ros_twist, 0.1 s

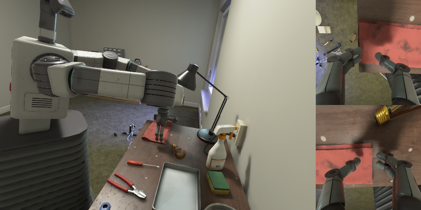R 550 -227 802, 0 0 -100, -72 -70 0, 36, tips 0 -27 145, 12 26 146, -12 26 146. L 689 -32 828, 5 -5 -100, -72 -70 0, 30, tips 0 24 145, 12 -23 147, -12 -23 147. Camera 49 -885 1297, 54 77 -35, 83 -54 9

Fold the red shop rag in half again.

right_twist: {linear: {x: 0.010, y: 0.012, z: -0.039}, angular: {x: -0.04, y: 0.02, z: 0.00}}
right_gripper: {position: 0.036}
right_thumb: {thumb_x: 0.000, thumb_y: 0.000, thumb_z: 0.000}
right_index: {index_x: 0.000, index_y: 0.000, index_z: 0.000}
right_middle: {middle_x: 0.000, middle_y: 0.000, middle_z: 0.000}
left_twist: {linear: {x: 0.000, y: 0.000, z: 0.000}, angular: {x: 0.00, y: 0.00, z: 0.00}}
left_gripper: {position: 0.030}
left_thumb: {thumb_x: 0.000, thumb_y: 0.000, thumb_z: 0.000}
left_index: {index_x: 0.000, index_y: 0.000, index_z: 0.000}
left_middle: {middle_x: 0.000, middle_y: 0.000, middle_z: 0.000}
